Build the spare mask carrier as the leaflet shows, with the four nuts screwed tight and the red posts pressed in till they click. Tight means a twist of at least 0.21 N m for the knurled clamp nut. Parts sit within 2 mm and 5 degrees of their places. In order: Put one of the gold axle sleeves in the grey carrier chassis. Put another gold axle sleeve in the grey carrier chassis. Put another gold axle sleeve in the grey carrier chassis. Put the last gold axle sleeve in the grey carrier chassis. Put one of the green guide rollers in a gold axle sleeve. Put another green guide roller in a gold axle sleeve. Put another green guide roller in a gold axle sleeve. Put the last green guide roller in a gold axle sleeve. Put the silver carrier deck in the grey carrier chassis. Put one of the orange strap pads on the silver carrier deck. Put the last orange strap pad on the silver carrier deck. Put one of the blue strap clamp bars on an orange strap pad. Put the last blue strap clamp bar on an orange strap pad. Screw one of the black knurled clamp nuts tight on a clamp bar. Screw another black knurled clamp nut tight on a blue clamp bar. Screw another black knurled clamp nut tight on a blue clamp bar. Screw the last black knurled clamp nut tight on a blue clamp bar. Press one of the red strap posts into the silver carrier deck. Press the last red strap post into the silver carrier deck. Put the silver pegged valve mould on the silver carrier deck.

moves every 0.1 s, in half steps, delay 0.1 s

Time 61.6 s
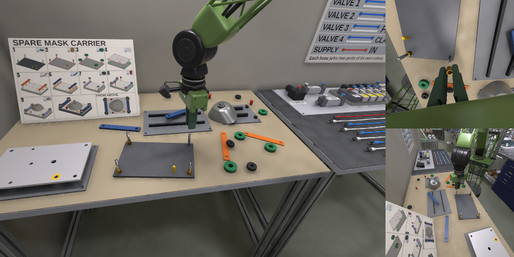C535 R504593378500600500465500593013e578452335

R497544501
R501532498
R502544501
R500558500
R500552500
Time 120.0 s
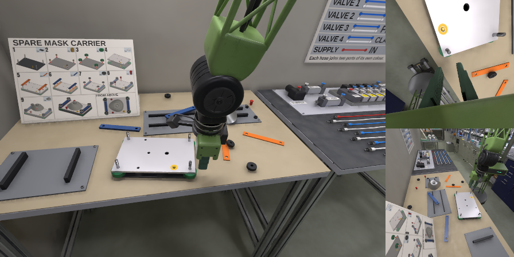C535 R512597346500599517500483599030e549428310

R513504499483500499500
R512504498483500499500
R512504498482500501500
R509512499487500501500
R506524500
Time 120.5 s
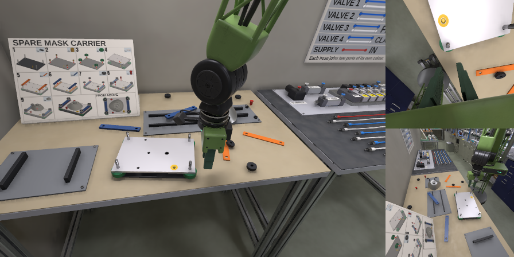C535 R516599346500600501500499600030e552429317

R503524499
R502512501
hold
hold
hold
B499500495
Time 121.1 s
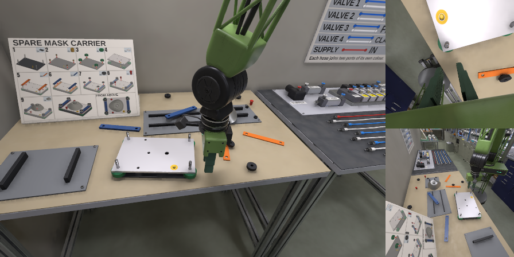C535 R516602346500600500500500600030e551432320

B495498483
B491495466
B487492451
B485491440
B483489434
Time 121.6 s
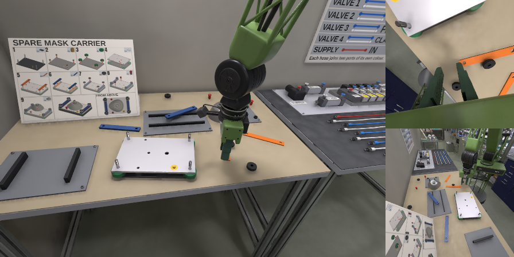C535 R533602361500600500511500599030e561432329

B484488432
B485488436
B488489444
B491490455
B494493470
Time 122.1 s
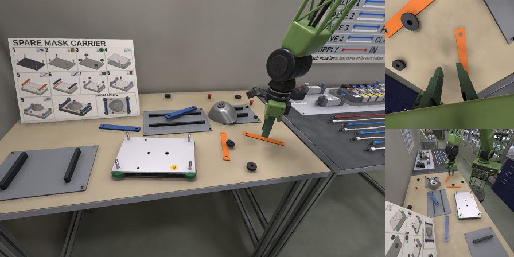C535 R572602388500600500534500594030e593432351

B497497487
hold
hold
hold
hold
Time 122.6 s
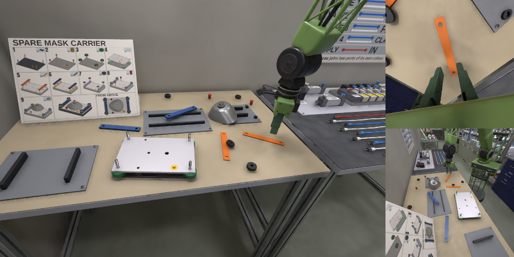C535 R578602392500600500537500593030e600432355

R502514501
R504526502
R503528503
R502520501
R500512500
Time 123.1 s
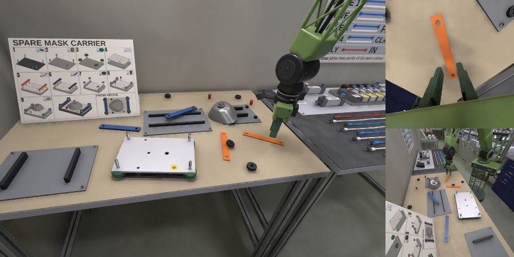C535 R579607392500600500537500593030e598435359

hold
hold
R500500500
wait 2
R500518500
R499534502
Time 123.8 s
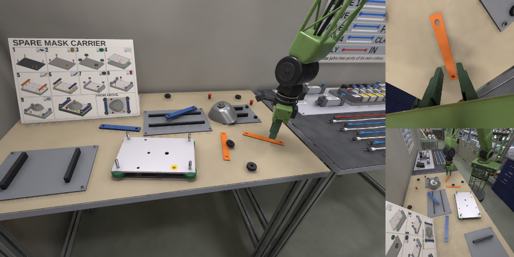C535 R579608392500600500538500593030e598436360

R497532501
R500520500
R500510500
hold
hold
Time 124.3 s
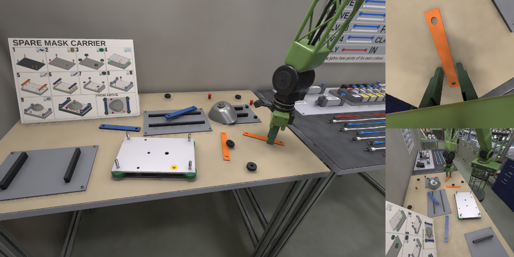C535 R579614392500600500538500593030e595440364

hold
hold
hold
R500500500500500500470
hold
hold
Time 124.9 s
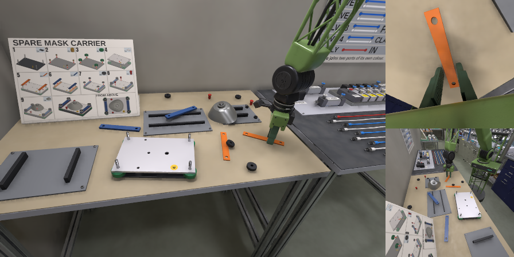C535 R579614392500600500538500593024e595440364

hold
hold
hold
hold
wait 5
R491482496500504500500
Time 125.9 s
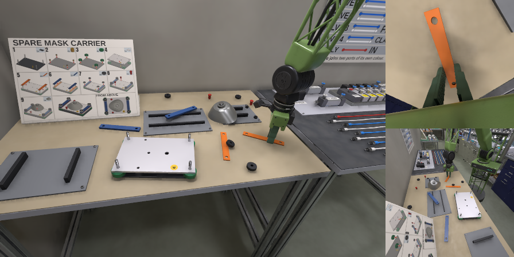C535 R579614392500600500538500593021e595440364

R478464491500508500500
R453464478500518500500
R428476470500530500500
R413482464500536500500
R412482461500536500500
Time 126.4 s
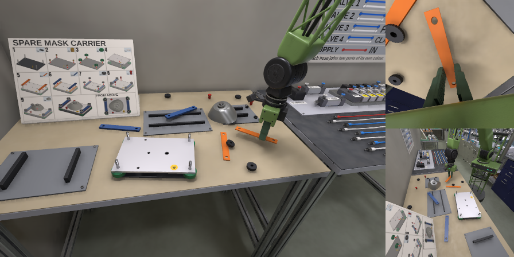C535 R567607387500600500553500585021e591436355

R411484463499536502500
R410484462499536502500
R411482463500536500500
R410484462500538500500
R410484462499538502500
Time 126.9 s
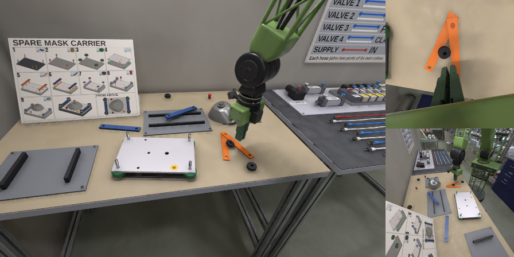C535 R542603376501600500579499561000e578435343

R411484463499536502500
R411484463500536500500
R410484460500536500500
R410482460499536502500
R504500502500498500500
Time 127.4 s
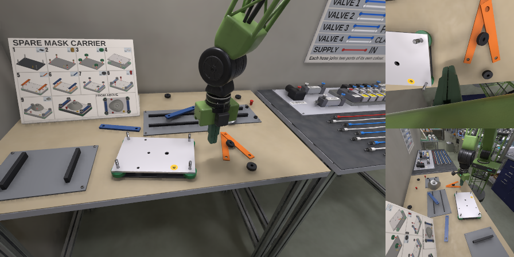C535 R518598365500600500595499531000e566435331

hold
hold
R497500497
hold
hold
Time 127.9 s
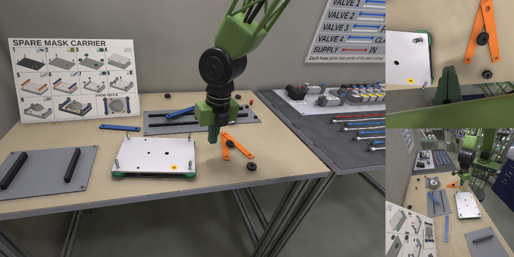C535 R521599367501600500594499535000e566435331

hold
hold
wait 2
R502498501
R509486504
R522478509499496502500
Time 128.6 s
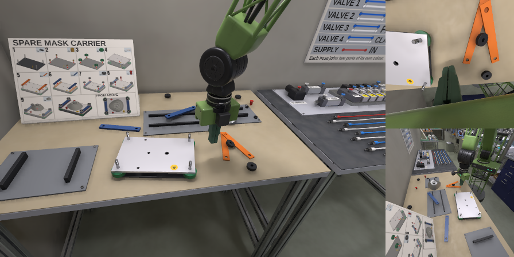C535 R521599367501600500594499535000e567435331

R547496517501490503500
R567522526501486503530
R578536531500484504500
R580538531500484504500
R573534528500484504500
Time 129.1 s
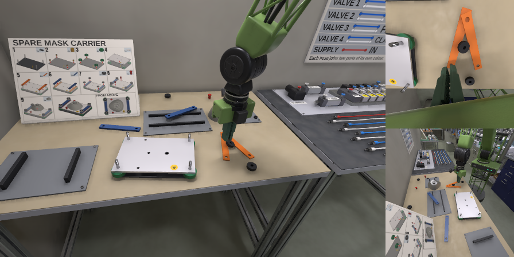C535 R535600372498600500590502544011e574434337

R562530524500486504500
R547520517501492503500
R530514512500494500500
R514506504
R504502502
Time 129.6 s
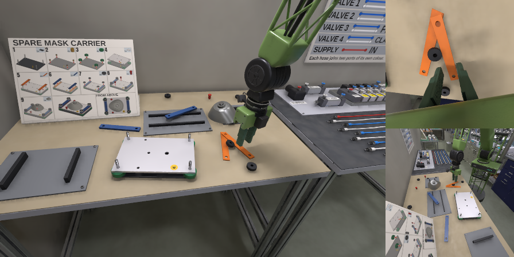C535 R550607378495600500585504553030e580436347

R500500500
hold
hold
hold
R498508499501500498500
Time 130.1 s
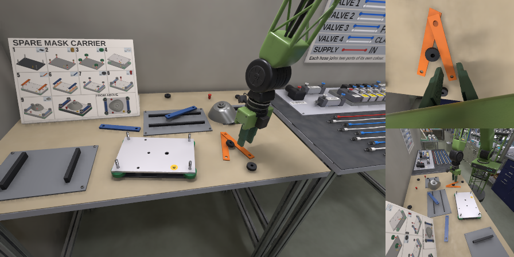C535 R550608378495600500584504553030e580436348

R496516498500502496500
R494522498500502494500
R496524498500500494500
R498522499500500496500
R500518500
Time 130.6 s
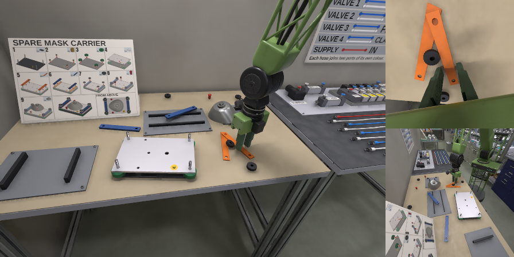C535 R549613378500600500585500553030e575441350

R501510498
hold
hold
R500500500
R500500500500500500470
hold
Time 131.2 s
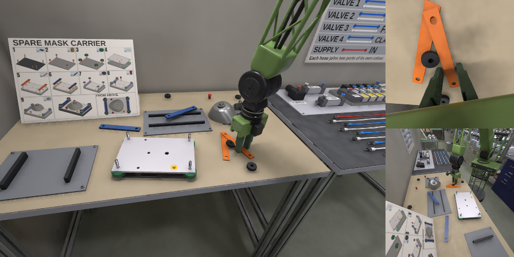C535 R549614378500600500585500553030e575442350

hold
hold
hold
hold
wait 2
R496480498
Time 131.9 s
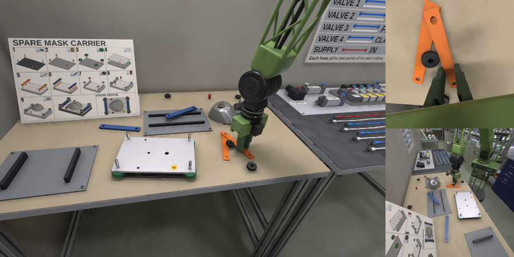C535 R549614378500600500585500553021e575441350

R486458496500502500500
R461448484500510500500
R435452475500520500500
R418464468500526500500
R411472465500528500500
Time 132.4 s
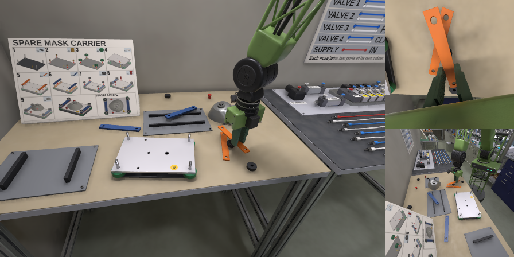C535 R541605375500600500589500546021e575436341

R407480463500528500500
R405480462500528500500
R407478463499528502500
R410480462499528502500
R417482465499526502500
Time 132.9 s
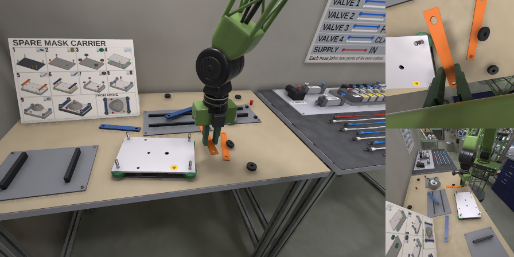C535 R514597363500600500598500518021e562436327

R425484471500522500500
R444486479500516500500
R463492485499510502500
R483498493499506502500
hold
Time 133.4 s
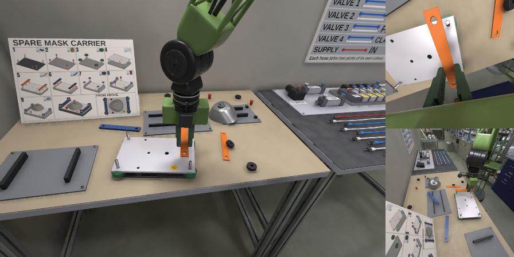C535 R499594357500600500600500502021e557437322

hold
hold
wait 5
R503504499
R507508499
R513512501498500499500
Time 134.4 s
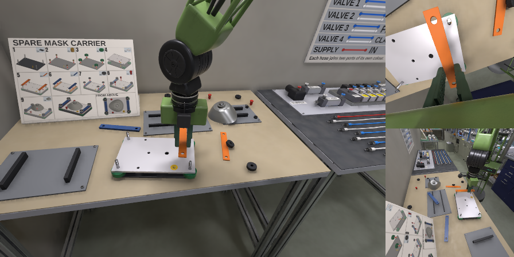C535 R499594357500600500600500501021e557437322

R515514500
R518514499498498499500
R516512498498498499500
R513510499497500501500
R509510499
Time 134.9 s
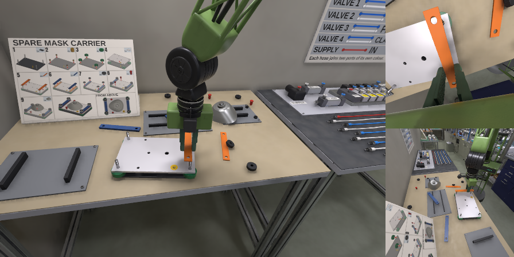C535 R503598357500600499600500502021e557438324

R506510500498500499500
R502514501
R500520500
R500524500
R500524500
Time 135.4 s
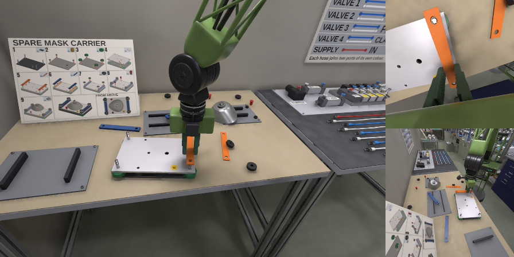C535 R504602357500600497600500502021e555441326

R500520500
hold
R500502500
hold
hold
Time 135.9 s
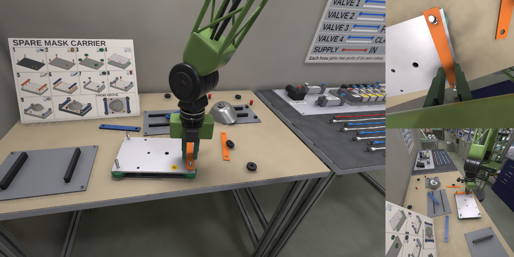C535 R504606357500600497600500502021e553443327

R500506500
R500512500
R500512500
R500506500
R500502500
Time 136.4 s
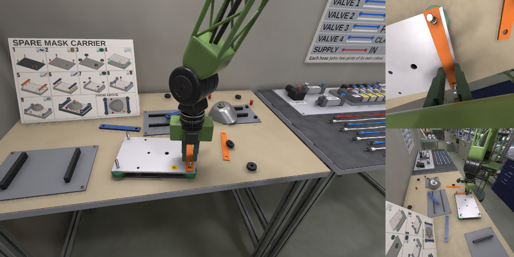C535 R504607357500600497600500502021e552444328

R500502500500500500514
R500502500500500500507
hold
hold
R500502500
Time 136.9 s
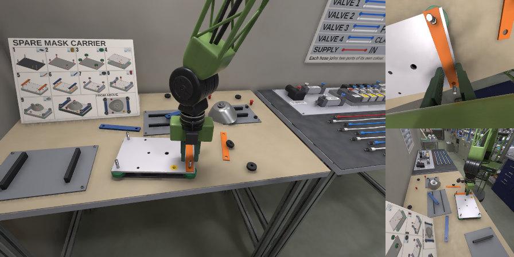C535 R504607357500600498600500502028e552444328

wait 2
R506482502
R516462509
R544466525500504500500
R572490541502506501500
R585512551502506501500
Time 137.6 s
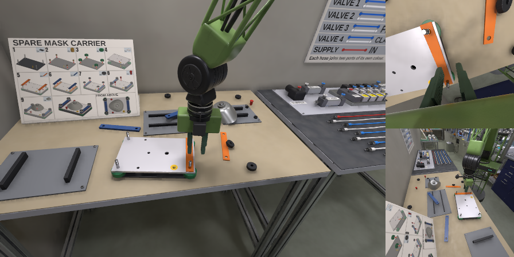C535 R510602361500600498600500500028e558440328

R588518550503506499500
R582522547503506499500
R574520542503506499500
R555514529
R535510519500502500500
